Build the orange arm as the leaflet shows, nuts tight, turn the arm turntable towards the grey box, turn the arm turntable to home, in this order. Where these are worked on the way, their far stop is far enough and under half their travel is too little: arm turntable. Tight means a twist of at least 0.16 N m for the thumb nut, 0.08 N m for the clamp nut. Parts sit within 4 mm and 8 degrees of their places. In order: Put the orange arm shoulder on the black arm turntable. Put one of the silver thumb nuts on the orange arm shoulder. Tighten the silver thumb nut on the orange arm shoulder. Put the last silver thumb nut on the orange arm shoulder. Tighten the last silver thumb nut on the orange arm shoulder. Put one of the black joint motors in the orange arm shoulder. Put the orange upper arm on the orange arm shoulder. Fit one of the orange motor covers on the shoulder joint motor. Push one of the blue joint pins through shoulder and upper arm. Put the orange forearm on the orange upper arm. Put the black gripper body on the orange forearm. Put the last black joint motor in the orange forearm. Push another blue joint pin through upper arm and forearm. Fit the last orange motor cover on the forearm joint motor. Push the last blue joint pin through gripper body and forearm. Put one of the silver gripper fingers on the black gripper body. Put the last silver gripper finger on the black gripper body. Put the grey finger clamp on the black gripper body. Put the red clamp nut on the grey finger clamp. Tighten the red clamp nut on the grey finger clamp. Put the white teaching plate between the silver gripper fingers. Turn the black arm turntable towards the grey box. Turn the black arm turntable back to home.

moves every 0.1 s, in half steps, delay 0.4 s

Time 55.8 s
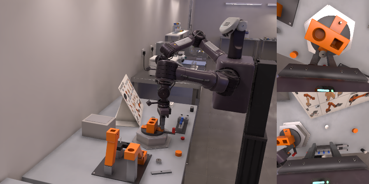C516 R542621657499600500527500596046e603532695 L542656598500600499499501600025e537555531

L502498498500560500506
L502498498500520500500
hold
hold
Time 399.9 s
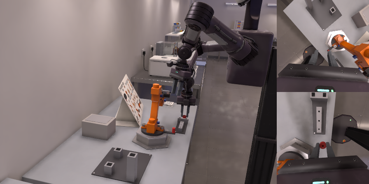C516 R579646626500600501599500484022e603547690 L554598571485598491448500585032e562497511

R483436547e526440524 L511536491500494502500e484546497
R475436542498500502500e523446518 L506518494e492528497
R471436540e519444509 Le498510500
R469434540498500500500e518442503 L504498500500500500500
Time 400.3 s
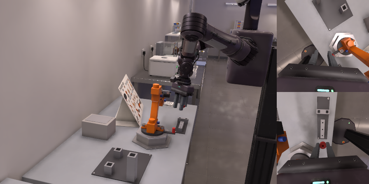C516 R577633639500600501599500484022e611537700 L558616565487598489439500579032e558507511

R467436540498500500500e516442499 L504498500
R461440541498500500500e510454497
R455448537498500500500e502470494
R444466532e485486485
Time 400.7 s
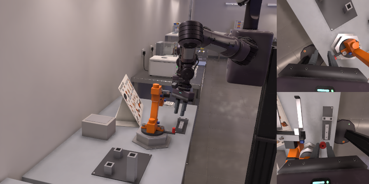C516 R572619649499600499599501484022e616524704 L559621564486598488436500577032e556513510

R434484527e470494474
R432500521
R441510516
R463520509
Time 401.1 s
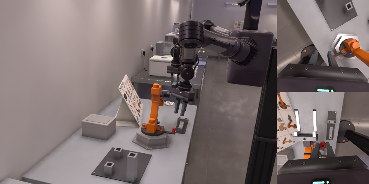C516 R563606657499600497599500484022e619513704 L559621564486598488436500577032e556514510

R484524503
R498516502500500502500
hold
hold
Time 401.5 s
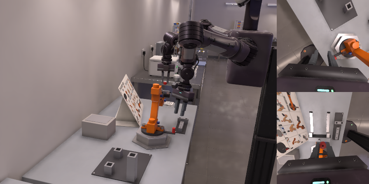C516 R548605663500600497599500484022e612514698 L559621564486598488436500577032e556514510

hold
hold
hold
R504500500
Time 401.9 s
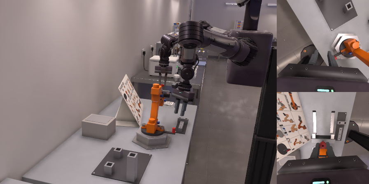C516 R545609663499600497599501484022e610516697 L559621564486598488437500577032e556514510

L502500502
hold
hold
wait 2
R504500500
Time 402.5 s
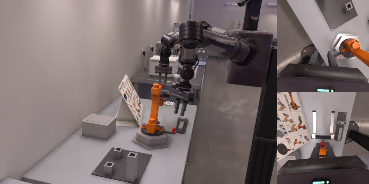C516 R545609663499600497599501484022e610516697 L559621564486598488437500577032e556514510

R504502500
R504504498 L504498500
R504504498
R504504500
R502504500
R502504500
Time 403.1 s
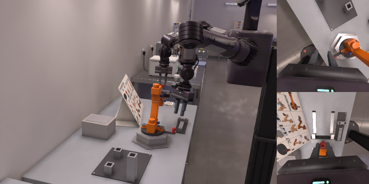C516 R545609663499600497599501484022e611516697 L559621564486598488437500577032e556514510

R504504500
R504504500
R502504498
R502504498
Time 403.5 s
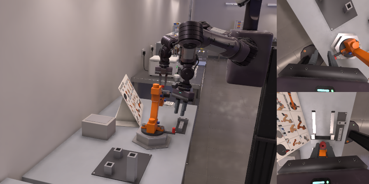C516 R545610663499600497599501484022e610516697 L559621564486598488436500577032e556514510

R502504500
R502504500
R502506500
R504506500
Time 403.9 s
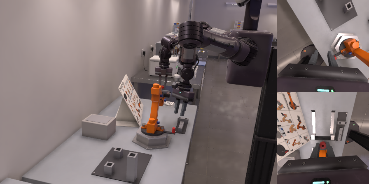C516 R545612663499600497599501484022e610517697 L559621564486598488437500577032e556514510

R504504500
R502502500
R502502500
R504502500
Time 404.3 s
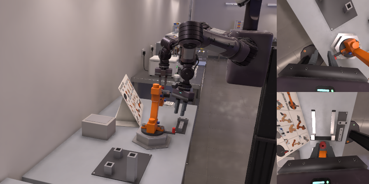C516 R545613663499600497599501484022e610518697 L559621564486598488437500577032e556514510

hold
R502500500
R502500500
hold
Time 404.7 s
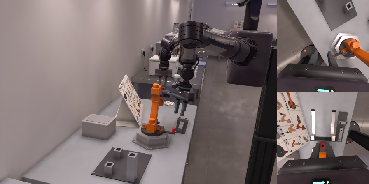C516 R545614663499600497599501484022e609518697 L559621564486598488437500577032e556514510

hold
R504500500500500500506
hold
hold
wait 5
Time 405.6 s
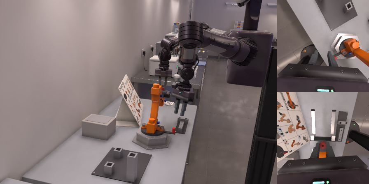C516 R545614663499600496599500484022e610519697 L559621564486598488436500577032e556514510

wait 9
R502500500500508500500
R502500500500520500500
R502498500500528500500
R502500500500530500500
R502500500500530500500
R504500500500528500500
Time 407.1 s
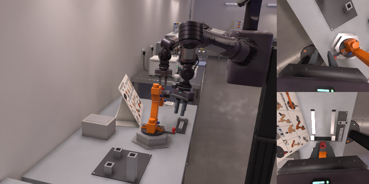C516 R545614663499600497598500482022e609519697 L559621564486598488437500577032e556514510

R504500500500528500500
R502500500500530498500
R502500500500530498500
R502500500500530500500
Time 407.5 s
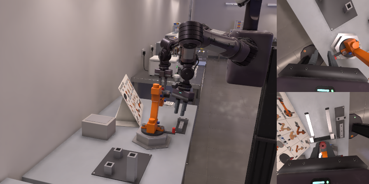C516 R545614663499600497592500460022e610521698 L559621564486598488437500577032e556514510

R502498500500530500500
R504498500500530500500
R504500502500530500500
R502500502500530500500
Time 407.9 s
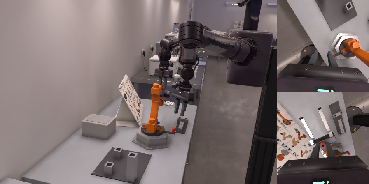C516 R545614663499600497581498441022e610522698 L559621564486598488436500577032e556514510

R502500500500530498500
R502500500500528498500
R502500500500528500500
R502500500500530500500
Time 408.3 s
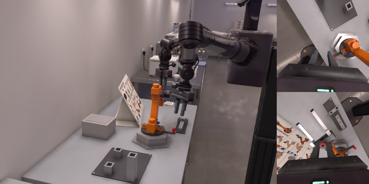C516 R545614663499600496565498424022e610524699 L559621564486598488436500577032e556514510

R504500500500524500500
hold
hold
hold
